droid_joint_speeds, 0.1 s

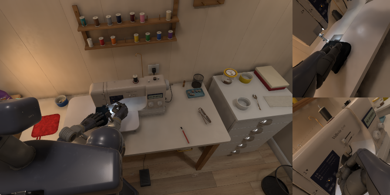R joints 29 -22 -31 119 -44 -25 115, 488 -204 928, 90 36 -24, 37 -93 0, 0, tips 21 44 80, 17 48 125, 6 43 75, -10 40 66, -23 39 60. L joints 35 -4 -72 110 -11 -62 5, 401 -32 797, 18 -5 -98, -84 51 -18, 30, tips 56 -104 74, 27 -144 97, 5 -154 102, -18 -145 97, -39 -123 85. Torso joints 544. Base. Camera -173 -343 1749, 64 -5 -77, -12 -99 -4

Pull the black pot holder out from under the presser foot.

[0.00, 0.00, 0.00, 0.00, 0.00, 0.00, 0.00, 1.00, 0.000, 0.000, 0.000, 0.000, 0.000, 0.000, 0.000, 0.000, 0.000, 0.000, 0.000, 0.000, 0.000, 0.000, 0.000, 0.00, -0.05, 0.03, -0.02, -0.01, 0.04, -0.04, 0.69, 0.000, 0.000, 0.000, 0.000, 0.000, 0.000, 0.000, 0.000, 0.000, 0.000, 0.000, 0.000, 0.000, 0.000, 0.000, 0.000, 0.000, 0.000, 0.00]
